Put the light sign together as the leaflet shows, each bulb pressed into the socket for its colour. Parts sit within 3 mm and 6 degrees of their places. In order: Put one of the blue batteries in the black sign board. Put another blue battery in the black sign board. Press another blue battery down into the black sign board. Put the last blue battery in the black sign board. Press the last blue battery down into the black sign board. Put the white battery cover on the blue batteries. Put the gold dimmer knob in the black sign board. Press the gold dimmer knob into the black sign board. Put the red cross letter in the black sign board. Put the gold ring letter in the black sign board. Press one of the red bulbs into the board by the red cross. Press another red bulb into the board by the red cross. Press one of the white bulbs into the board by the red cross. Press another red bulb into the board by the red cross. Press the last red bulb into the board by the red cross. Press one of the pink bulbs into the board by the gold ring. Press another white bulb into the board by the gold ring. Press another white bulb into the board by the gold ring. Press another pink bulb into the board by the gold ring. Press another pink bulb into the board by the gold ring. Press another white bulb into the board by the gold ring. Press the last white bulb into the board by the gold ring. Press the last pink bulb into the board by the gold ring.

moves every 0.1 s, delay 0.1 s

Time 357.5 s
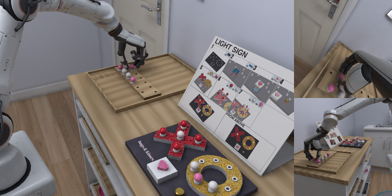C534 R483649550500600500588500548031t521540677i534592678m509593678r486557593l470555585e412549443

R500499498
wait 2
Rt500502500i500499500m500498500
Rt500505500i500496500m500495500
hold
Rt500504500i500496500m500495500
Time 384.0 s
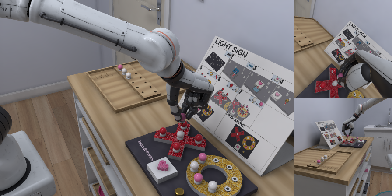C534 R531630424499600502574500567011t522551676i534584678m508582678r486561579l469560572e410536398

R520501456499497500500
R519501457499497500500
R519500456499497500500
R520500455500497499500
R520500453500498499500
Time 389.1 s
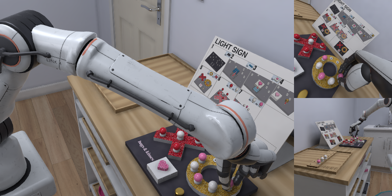C534 R555644373499600500568500573010t521551676i534583677m509581677r486561579l469560572e441552379

R498500499
R497500500
R498499501
R498499501
R498500501t502526490i497487495
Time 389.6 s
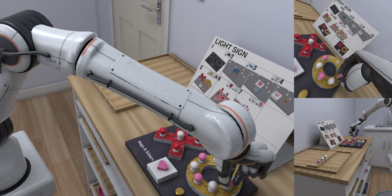C534 R555644373499600500568500573010t521551676i534583677m509581678r486561579l469560572e441552379

R498502501
R498503501
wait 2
R498504500
hold
R499503500
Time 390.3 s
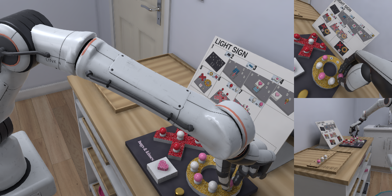C534 R555644373500600500568500573010t521551676i534583677m509581677r486561579l469560572e441552380

hold
R498504501501500500500
R498505501
R498506500500500499500
R499507501
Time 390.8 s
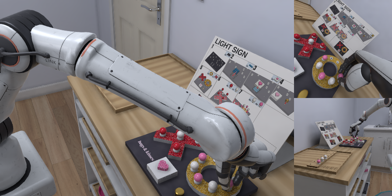C534 R555644373500600501568499573010t521551676i534583677m509581677r486561579l469560572e441552379

R499506501
R499505501
R499506501
R498507501
hold
R499508501
R499508501500500500500
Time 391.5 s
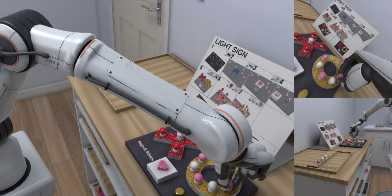C534 R555645373501600501568498573010t521550676i534583677m509581677r486561579l469560572e441552379

hold
R500500500
hold
hold
R499500501
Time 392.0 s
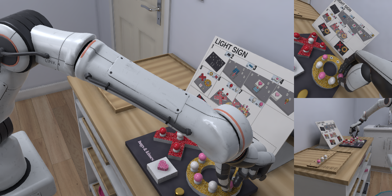C534 R555645373501600501568498573010t521550676i534583677m509581677r486561579l469560572e441552379

hold
R500499501t501514496i498493498m500494497
R500496501t501500500i500499500m500499500
R500494501t500499500i500501500m500501500
R499493501t500499500i500501500m500502500
R499492501t500499500i500502500m500503500
R499491501t500498500i500503500m500503500
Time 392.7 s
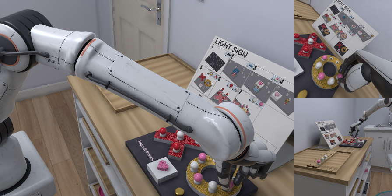C534 R555643373501600501568498573013t521548676i534584677m509582678r486561579l469560572e440552379

R499489500t500493500i500508500m500509500r500499502l500500503
R499487500r500497509l501497507
R499489500t500495500i500504501r500498506l502495507
R499494500m500502500l501498506
Ri499500500r500498505l500500504
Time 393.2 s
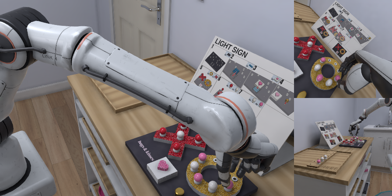C534 R555638374501600501568498573029t521541676i534592678m509592678r486558586l470556579e439551380

Rl500501504
Ri500501500r500498504
R497497505r500500503l501499502
R493493513r500501502
R487491524r500501502
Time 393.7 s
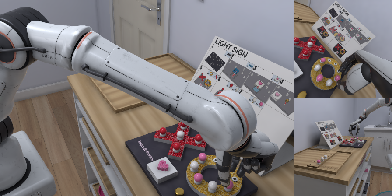C534 R555638374501600501568498573030t521541676i534593678m509592678r486556592l470556584e439550380

R482495534
R479497542500501500500
R479496545500502500500
R479495545500503500500
R479496545500503501500
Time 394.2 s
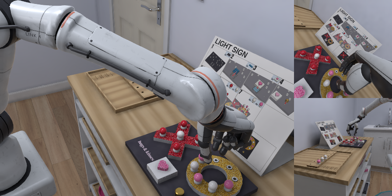C534 R546635393502600501570498572031t521541676i534593678m509592678r486557594l470555585e428542389

R479497543500503501500
R479497544501503500500
R478497544501503500500
R479498543500503500500
R479498543500502500500
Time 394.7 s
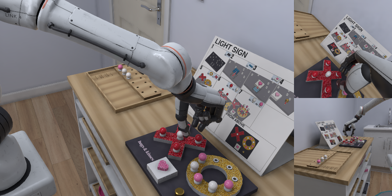C534 R534634417501600501574499567031t521541676i534593678m509592678r486557594l470555585e413537397

R479499543501502500500
R479499543501503500500
R479500544500503500500
R479499544500503500500
R478498544501503501500
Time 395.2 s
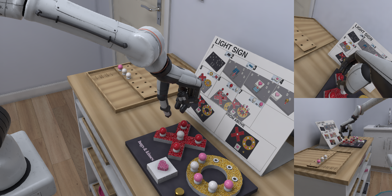C534 R523634441501600500578499563031t521541676i534593678m509592678r486557594l470555585e402534400

R478498545501503501500
R479498544501503500500
R479499544501502500500
R478499544501502500500
R478500543501503500500
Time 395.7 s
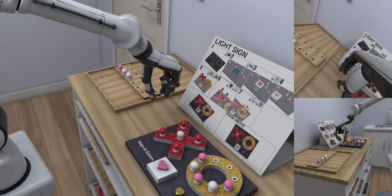C534 R511633465500600500581500558031t521541676i534593678m509592678r486557594l470555585e397534401

R478501542501503500500
R479501544501503501500
R480500545501503501500
R480501544501503500500
R480502543501503500500
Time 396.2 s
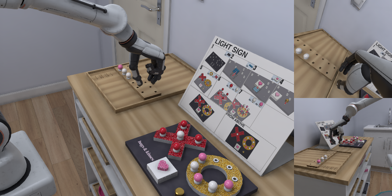C534 R499634489500600500585500553031t521541676i534593678m509592678r486557594l470555585e398534405

R480503542501503501500
R480503543501502501500
R480503543501501500500
R479504543
R481506538
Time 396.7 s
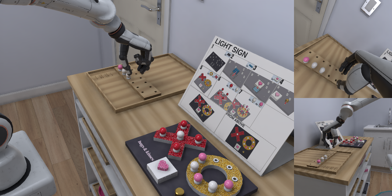C534 R488636513500600500587500549031t521541676i534593678m509592678r486557594l470555585e403536415

R484510533
R488513524
R493514512
R497511503
hold
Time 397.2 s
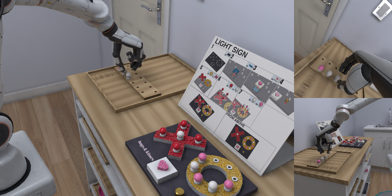C534 R480642529500600500587500549031t521541676i534593678m509592678r486557594l470555585e405539425

R500500498
hold
hold
hold
hold
R501499497
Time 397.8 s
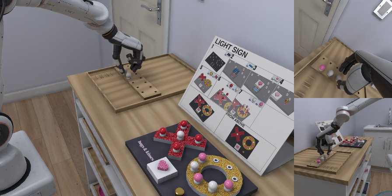C534 R480643529500600501587500549031t521541676i534593678m509592678r486557594l470555585e405539426

hold
hold
hold
R500500499
R499502499
R499504498
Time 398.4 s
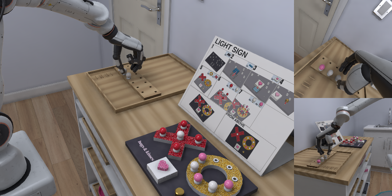C534 R480644529500600501587500549031t521541676i534593678m509592678r486557594l470555585e406539426

R500505498
R500505499
R500505499
R499505499
R499504498
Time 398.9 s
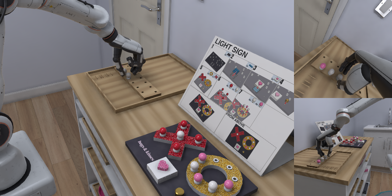C534 R480647529500600501587500549031t521541676i534593678m509592678r486557594l470555585e406540426

R499503499
hold
hold
R500499498
hold
Ri500499500m500499500
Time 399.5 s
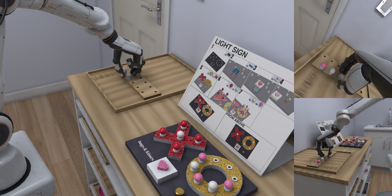C534 R480648529500600501587500549031t521541676i534593678m509592678r486557594l470555585e406540427

Rt500504500i500495500m500496500
hold
Rt500504500i500495500m500495500
Rt500504500i500495500m500495500
Ri500495500m500495500
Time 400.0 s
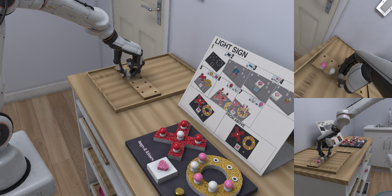C534 R480648529500600501587500549021t521545676i534587678m509587678r486557594l470555585e406540427

Rt500503500i500495500m500495500
Rt500499500i500499500m500495500
Rt500505499i499497499m500498499r500500499
Rt501514496i498494498m499496497r500501496l500501497
Rt502517495i498493498m499495497r500500496l501500496
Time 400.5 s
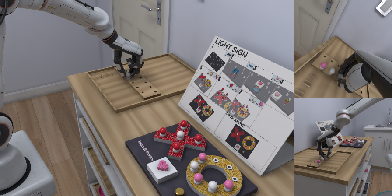C534 R480648529500600501587500549015t521546677i534583678m509583678r486557593l470555585e406540427

Ri499492497m499493497r500500496l501501496
Rr500500496l501501496
Rt501514496r500501496
Rr500501496l500501497
Rt501515496i498492498r500501496l500501497
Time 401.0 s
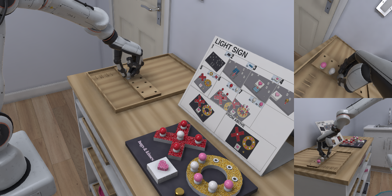C534 R480648529500600501587500549012t521549676i534582678m508582677r486558586l470557578e406540427

R499498499
R499496499t502516495m500493497r500501496l500501497
R499495499i498491497l500501497
R500493499t502516495r499501497
R500493499t502517495m500492497r499502498
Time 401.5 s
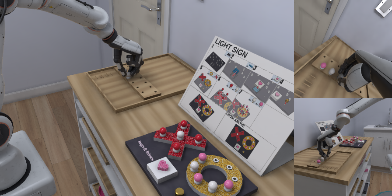C534 R480647529500600501587500549012t521549676i534582678m508582677r486559581l469559573e406540427

R500493498i498490496
R499493498t502518494r500502499
R499493499
R499493499
R500493498t502519494m500491496
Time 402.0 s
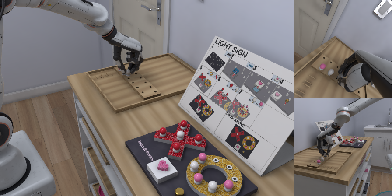C534 R480644529500600501587500549011t521549676i534582678m509582678r486561579l469559573e405539425

R500493499i498489497
R500493499t502520493i498489496
R500493499
R500493499
R500494499
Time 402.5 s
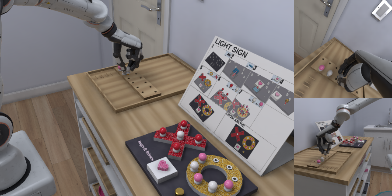C534 R480641529500600501587500549011t521549676i535582678m509582678r486561579l469559573e405539424

R500495499
hold
hold
hold
R504492492
R508486483
